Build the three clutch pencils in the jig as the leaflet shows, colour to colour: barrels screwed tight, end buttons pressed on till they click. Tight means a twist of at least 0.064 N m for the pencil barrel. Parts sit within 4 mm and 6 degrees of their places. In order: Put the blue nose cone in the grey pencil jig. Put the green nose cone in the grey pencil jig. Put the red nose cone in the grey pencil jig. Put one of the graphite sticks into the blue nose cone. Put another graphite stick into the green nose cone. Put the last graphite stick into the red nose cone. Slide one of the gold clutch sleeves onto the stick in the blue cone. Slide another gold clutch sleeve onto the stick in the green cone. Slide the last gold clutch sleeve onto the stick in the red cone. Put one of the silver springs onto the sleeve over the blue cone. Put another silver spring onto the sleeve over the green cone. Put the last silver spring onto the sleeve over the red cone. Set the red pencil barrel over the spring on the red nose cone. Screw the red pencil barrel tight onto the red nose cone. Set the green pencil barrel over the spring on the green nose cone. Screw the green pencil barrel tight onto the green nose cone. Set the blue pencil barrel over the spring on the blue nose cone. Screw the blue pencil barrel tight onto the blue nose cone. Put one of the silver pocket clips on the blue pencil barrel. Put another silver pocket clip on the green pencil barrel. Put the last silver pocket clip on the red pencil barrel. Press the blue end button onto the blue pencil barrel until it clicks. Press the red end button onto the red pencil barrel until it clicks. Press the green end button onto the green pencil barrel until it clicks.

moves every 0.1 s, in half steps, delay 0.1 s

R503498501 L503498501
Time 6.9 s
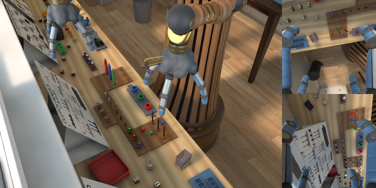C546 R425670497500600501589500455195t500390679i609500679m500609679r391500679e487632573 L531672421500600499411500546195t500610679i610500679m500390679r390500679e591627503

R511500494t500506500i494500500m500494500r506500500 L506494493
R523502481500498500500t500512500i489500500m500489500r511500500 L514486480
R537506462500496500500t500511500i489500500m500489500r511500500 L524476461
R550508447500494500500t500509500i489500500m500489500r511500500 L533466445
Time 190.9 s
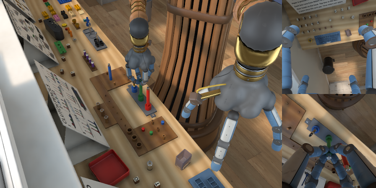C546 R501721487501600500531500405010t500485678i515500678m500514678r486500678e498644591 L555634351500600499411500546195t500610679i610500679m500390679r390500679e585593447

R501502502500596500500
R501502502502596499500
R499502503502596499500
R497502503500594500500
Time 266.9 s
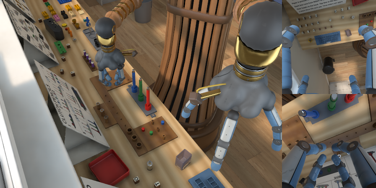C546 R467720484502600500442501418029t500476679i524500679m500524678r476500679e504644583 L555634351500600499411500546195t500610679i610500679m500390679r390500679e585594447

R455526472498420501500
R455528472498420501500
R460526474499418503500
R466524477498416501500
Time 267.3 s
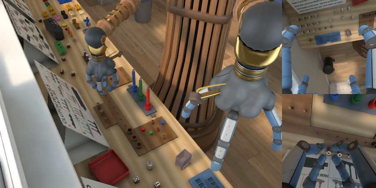C546 R457726478502600500500500400029t500476679i524500679m500524678r476500679e503643572 L555634351500600499411500546195t500610679i610500679m500390679r390500679e585594447

R471522479500416500500e492488450
R475520484498414501500e492488456
R482516486498410501500
R486514490499408503500
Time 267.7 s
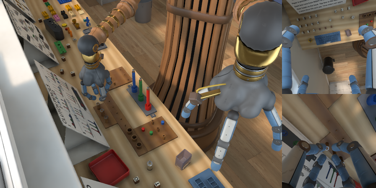C546 R450731474502600501562500421029t500476679i524500679m500524678r476500679e501640562 L555634351500600499411500546195t500610679i610500679m500390679r390500679e585594447

R490512497498406501500
R496508500498424501500
R498502501498462501500
hold
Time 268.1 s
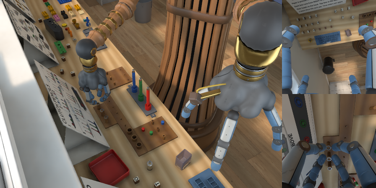C546 R448734473501600502596499472029t500476679i524500679m500524678r476500679e499639560 L555634351500600499411500546195t500610679i610500679m500390679r390500679e585594447

hold
R503510501t500502500i498500500m500499500r502500500
R504524499499500503500t500502499i497500499m500497499r504500498
R504530499t500503498i496500498m500496498r505500497
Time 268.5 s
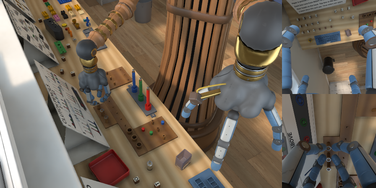C546 R448736473501600501596500472027t500477679i523500679m500524678r477500679e499639559 L555634351500600499411500546195t500610679i610500679m500390679r390500679e585594447

R502528499t500501500i499500500m501500500r501500500
R501522502t500502499i497500499m500498499r503500499
R499514503t500501500
R499506503i498500499
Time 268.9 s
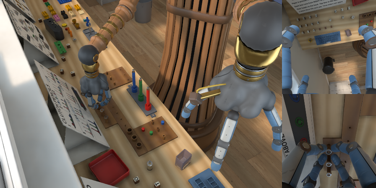C546 R448742472500600501596500472023t500479678i520500678m500521677r480500678e498639558 L555634351500600499411500546195t500610679i610500679m500390679r390500679e585594447

R501502502t500498501i501500501m500502501r498500501
Rt500501500i499500500m500499500r501500500
R501500502t500501500
Rt500500501i500500501m500501501r499500501
Rt500503501i498500501m500498501r502500501
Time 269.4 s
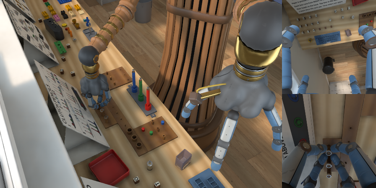C546 R448742472500600501596500472021t500480678i519500677m500520677r482500677e498639557 L555634351500600499411500546195t500610679i610500679m500390679r390500679e585594447

Rr502500502
Rt500505501i496500501m500497501r503500501
Rt500503500i497500500m500496500r503500500
Rt500502499i498500499m500498499r503500498
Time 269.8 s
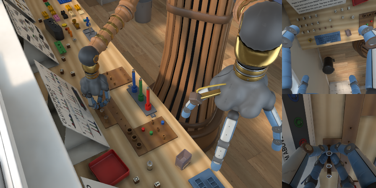C546 R448742472500600501596500472016t500483679i517500679m500519679r483500679e498639557 L555634351500600499411500546195t500610679i610500679m500390679r390500679e585594447

R499496503t500502498i496500497m500497498r505500497
R501484502
R503472503r503500499
R513460512
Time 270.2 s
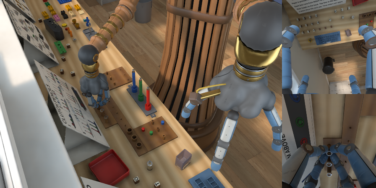C546 R448740472500600501596500472014t500484678i516500678m500517678r484500678e498639558 L555634351500600499411500546195t500610679i610500679m500390679r390500679e585594447

R527452520r503500498
R541444529
R553440540r504500498
R560440546
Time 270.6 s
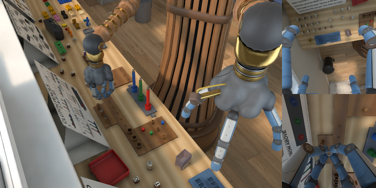C546 R455729477499600500596501472014t500484678i516500678m500517678r484500678e501641567 L555634351500600499411500546195t500610679i610500679m500390679r390500679e585594447

R564442546
R565444548
R565446548
R566450550
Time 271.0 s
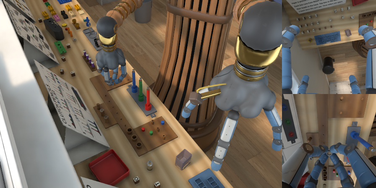C546 R471715488499600500596501472014t500484678i516500678m500517678r484500678e505644587 L555634351500600499411500546195t500610679i610500679m500390679r390500679e585593447

R568454551
R565458548
R561466543
R553478538
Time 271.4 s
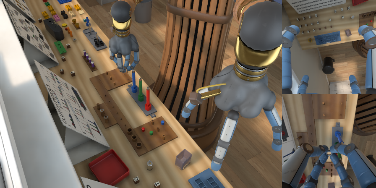C546 R484706497499600500596501472014t500484678i516500678m500517678r484500678e506644597 L555634351500600499411500546195t500610679i610500679m500390679r390500679e585593447

R540488532
R526500522
R515508511
R508508505
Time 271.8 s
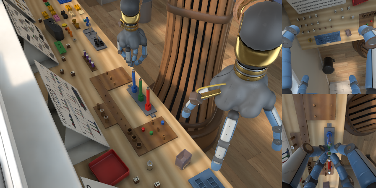C546 R491705503499600501596501472014t500484678i516500678m500517678r484500678e507643604 L555634351500600499411500546195t500610679i610500679m500390679r390500679e585593447

hold
hold
R499498503
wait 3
R499498503
hold
hold
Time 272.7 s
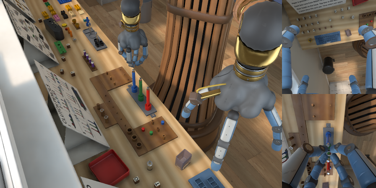C546 R492705503500600501596500472014t500484678i516500678m500517678r484500678e507643605 L555634351500600499411500546195t500610679i610500679m500390679r390500679e585593447

hold
R501502502
R501506502
R501508502
R501510504i497499499
R500510504
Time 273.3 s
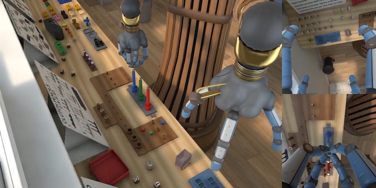C546 R492706503500600501596500472014t500484678i516500678m500517678r484500678e507643605 L555634351500600499411500546195t500610679i610500679m500390679r390500679e585593447

R500510504
R499510503
R501510502
R501510502
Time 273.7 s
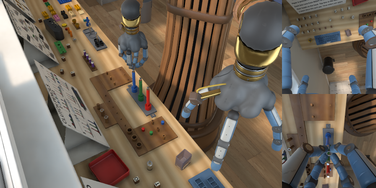C546 R492709503500600501596500472014t500484678i517500679m500517678r484500678e507643605 L555634351500600499411500546195t500610679i610500679m500390679r390500679e585593447

R501510502
R498510501
R497510499
R497508499
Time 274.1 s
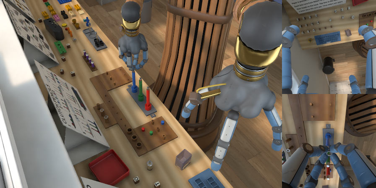C546 R492711503500600501596500472014t500484678i517500679m500517678r484500678e507643605 L555634351500600499411500546195t500610679i610500679m500390679r390500679e585593447

R497508499
R496510501
R497510503
R499508503
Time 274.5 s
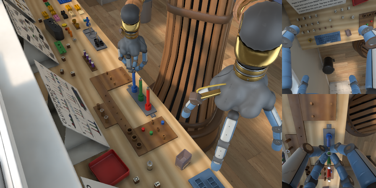C546 R491714502500600501596500472014t500484678i517500679m500517678r484500678e507643605 L555634351500600499411500546195t500610679i610500679m500390679r390500679e585593447

R501506502
R501506502
R499508503
R499510503
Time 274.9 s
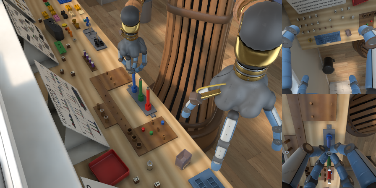C546 R491716502500600501596500472014t500484678i517500679m500517678r484500678e507643605 L555634351500600499411500546195t500610679i610500679m500390679r390500679e585593447

R499510503
R501510502
R501508502
R503504501
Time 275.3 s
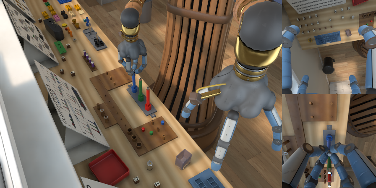C546 R491718502500600501596500472014t500484678i517500679m500517678r484500678e507643605 L555634351500600499411500546195t500610679i610500679m500390679r390500679e585593447

R501502502
hold
hold
hold
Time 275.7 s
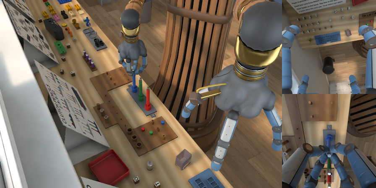C546 R491719502500600501596500472014t500484678i517500679m500517678r484500678e507643605 L555634351500600499411500546195t500610679i610500679m500390679r390500679e585593447

Ri496500498r503499498
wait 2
R501498502
hold
R501500502t500501500i498500499m500499500r502500499
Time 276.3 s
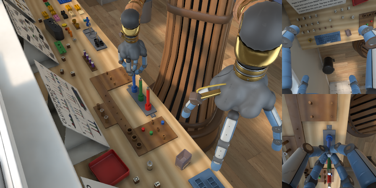C546 R491719502500600501596500472014t500484678i516500678m500517678r484499678e507643605 L555634351500600499411500546195t500610679i610500679m500390679r390500679e585593447

Rt500501500i500499500m500499500r500501500
Rt500499500i501500500m500501500r499500500
Rt500498500i502500500m500502500r498500500
Rt500497500i503500500m500503500r498500500
Rt500497500i503500500m500504500r497500500
R499496503t500495500i505500500m500504500r495500500
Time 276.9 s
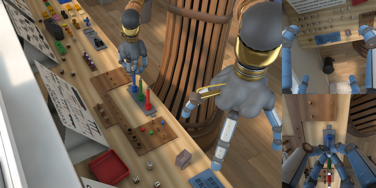C546 R491719502500600501596500472018t500481679i519500678m500519678r482499678e507643605 L555634351500600499411500546195t500610679i610500679m500390679r390500679e585593447

R501494502r495500500
R501484502t500497500
R499470503m500501501
R497452499m500501501r499501501
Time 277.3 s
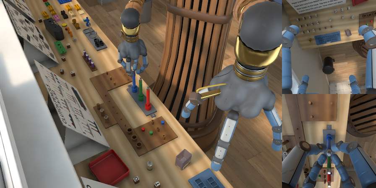C546 R491716502500600501596500472026t500477679i523500678m500523678r477499678e507643605 L555634351500600499411500546195t500610679i610500679m500390679r390500679e585593447

R496434495
R489430487
R477442474
R463466458i501500500
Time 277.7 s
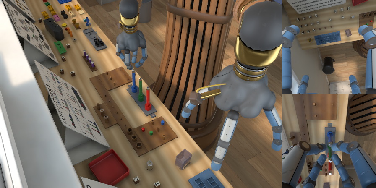C546 R489703500500600500596500472027t500477679i523500678m500524679r476500679e507644600 L555634351500600499411500546195t500610679i610500679m500390679r390500679e585593447

R448494447
R441518441
R438534438
R440544437
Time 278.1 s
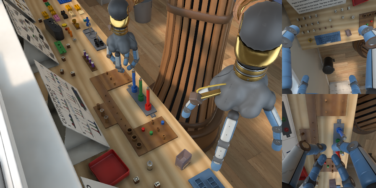C546 R479702489500600501596500472027t500477679i524500678m500524679r476500679e506644588 L555634351500600499411500546195t500610679i610500679m500390679r390500679e585593447

R443550438
R446556441
R448560447
R449560451
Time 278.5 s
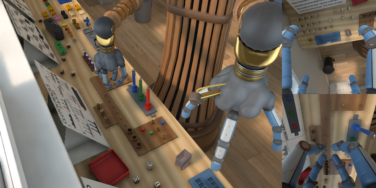C546 R466714475501600502596500472027t500477679i524500678m500524679r476500679e503642571 L555634351500600499411500546195t500610679i610500679m500390679r390500679e585594447

R455558455
R464552462
R472546472
R480536482
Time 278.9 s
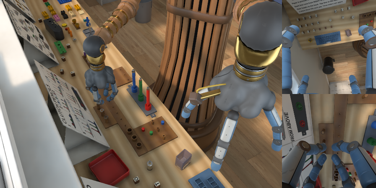C546 R456728464501600502596500472027t500477679i524500678m500524679r476500679e499638555 L555634351500600499411500546195t500610679i610500679m500390679r390500679e585594447

R489524489
R497514497
R500506500
hold
